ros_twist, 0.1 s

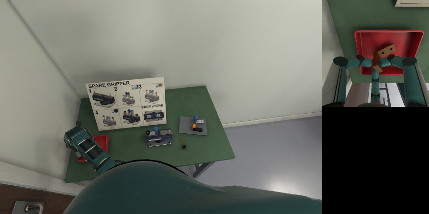R 490 274 50, 0 0 -100, -66 -75 0, 16, tips 0 -16 136, 15 9 137, -13 8 138. Base. Camera 98 -23 845, 54 -18 -82, -32 -95 0

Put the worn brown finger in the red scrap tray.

twist: {linear: {x: 0.001, y: -0.001, z: -0.025}, angular: {x: 0.00, y: 0.00, z: 0.00}}
gripper: {position: 0.002}
thumb: {thumb_x: 0.000, thumb_y: 0.000, thumb_z: 0.000}
index: {index_x: 0.000, index_y: 0.000, index_z: 0.000}
middle: {middle_x: 0.000, middle_y: 0.000, middle_z: 0.000}
cmd_vel: {linear: {x: 0.000, y: 0.000}, angular: {z: 0.00}}
